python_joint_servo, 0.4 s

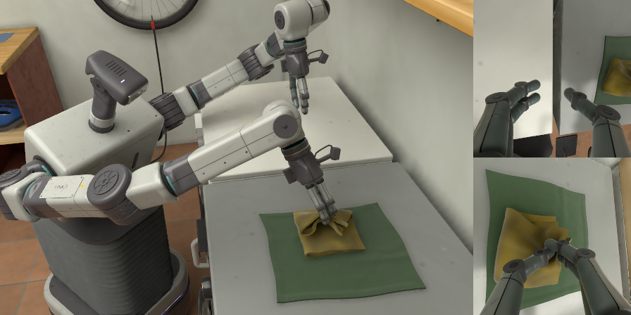R joints 133 -10 -66 36 -123 91 -97, 838 105 936, 53 -1 -85, 64 -66 40, 0, tips 0 -3 144, 12 -3 143, -12 9 148. L joints 151 61 -82 84 -80 116 -20, 621 360 1030, 20 -5 -98, 66 -73 17, 36, tips 0 27 145, 12 -26 147, -12 -26 147. Torso joints 20. Camera 1121 -531 1559, -53 63 -57, 79 61 -5
right.servo_j([2.314, -0.171, -1.153, 0.627, -2.141, 1.580, -1.691])
right.gripper.move(0.000)
right.move_thumb(0.000, -0.003, 0.144)
right.move_index(0.012, -0.003, 0.143)
right.move_middle(-0.012, 0.009, 0.148)
left.servo_j([2.639, 1.070, -1.425, 1.472, -1.389, 2.020, -0.355])
left.gripper.move(0.036)
left.move_thumb(0.000, 0.027, 0.145)
left.move_index(0.012, -0.026, 0.147)
left.move_middle(-0.012, -0.026, 0.147)
torso.move(0.020)

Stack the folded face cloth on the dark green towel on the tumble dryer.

right.servo_j([2.320, -0.184, -1.160, 0.626, -2.150, 1.561, -1.698])
right.move_thumb(0.000, 0.024, 0.125)
right.move_index(0.012, -0.019, 0.133)
right.move_middle(-0.012, -0.019, 0.132)
left.move_index(0.012, -0.026, 0.146)
